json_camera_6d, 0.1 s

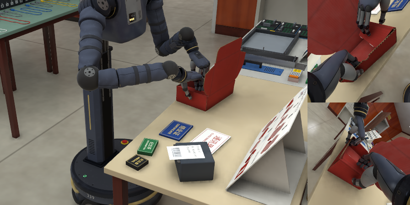R 174 -44 1746, 32 77 55, 59 -62 52, 46, tips 15 17 124, 22 78 125, 4 77 126, -12 78 121, -28 79 109. L 206 -104 1900, -1 89 45, -63 -35 69, 0, tips 16 -39 123, 21 -51 125, 5 -49 124, -13 -45 121, -27 -49 109. Base. Camera 1624, 1 -89 -46
{"right": {"position": [0.174, -0.044, 1.746], "rotation": [-0.739, -0.166, 0.653, 0.594, -0.616, 0.517], "gripper": 0.046, "thumb": [0.015, 0.017, 0.124], "index": [0.022, 0.078, 0.125], "middle": [0.004, 0.077, 0.126], "ring": [-0.012, 0.078, 0.121], "little": [-0.028, 0.079, 0.109]}, "left": {"position": [0.206, -0.104, 1.900], "rotation": [-0.773, 0.282, -0.569, -0.635, -0.353, 0.687], "gripper": 0.000, "thumb": [0.016, -0.039, 0.123], "index": [0.021, -0.051, 0.125], "middle": [0.005, -0.049, 0.124], "ring": [-0.013, -0.045, 0.121], "little": [-0.027, -0.049, 0.109]}, "base": [0.000, 0.000, 0.000]}

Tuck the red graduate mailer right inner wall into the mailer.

{"right": {"position": [0.178, -0.029, 1.747], "rotation": [-0.755, -0.163, 0.635, 0.616, -0.510, 0.601], "gripper": 0.045, "thumb": [0.015, 0.017, 0.125], "index": [0.022, 0.077, 0.125], "middle": [0.004, 0.077, 0.126], "ring": [-0.012, 0.078, 0.121], "little": [-0.028, 0.079, 0.109]}, "left": {"position": [0.206, -0.099, 1.903], "rotation": [-0.773, 0.280, -0.570, -0.635, -0.361, 0.683], "gripper": 0.000, "thumb": [0.015, -0.070, 0.107], "index": [0.019, -0.032, 0.115], "middle": [0.005, -0.041, 0.119], "ring": [-0.012, -0.042, 0.120], "little": [-0.027, -0.049, 0.109]}, "base": [0.000, 0.000, 0.000]}
